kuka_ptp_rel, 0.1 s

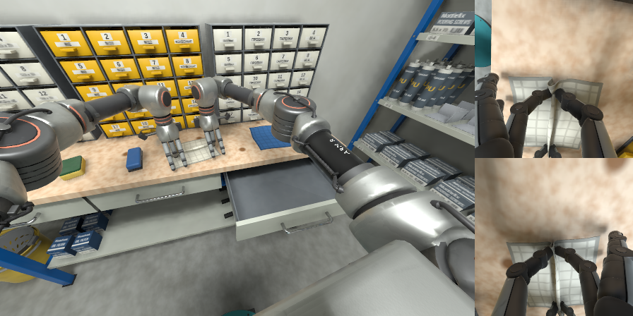R joints 93 11 -93 38 -87 91 20, 721 -119 881, 0 0 -100, -99 -12 0, 0, tips 0 -9 146, 23 89 140, 0 8 147, -23 89 140. L joints 101 2 -118 38 -62 83 39, 701 41 880, 0 0 -100, 99 12 0, 0, tips 0 10 145, 23 -89 139, 0 -8 147, -23 -89 139. Torso joints 571. Base. Camera 129 -29 1308, 70 -26 -66, -35 -94 0

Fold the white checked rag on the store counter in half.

R: PTP_REL {A1 1.35, A2 0.22, A3 0.32, A4 0.53, A5 0.43, A6 1.39, A7 0.65}
L: PTP_REL {A1 1.34, A2 0.29, A3 0.47, A4 0.48, A5 0.26, A6 1.24, A7 0.21}
L: GRIP(0.0)
L: SET_index({index_x 0.0, index_y 2.4, index_z 1.3})
L: SET_ring({ring_x 0.0, ring_y 2.4, ring_z 1.3})
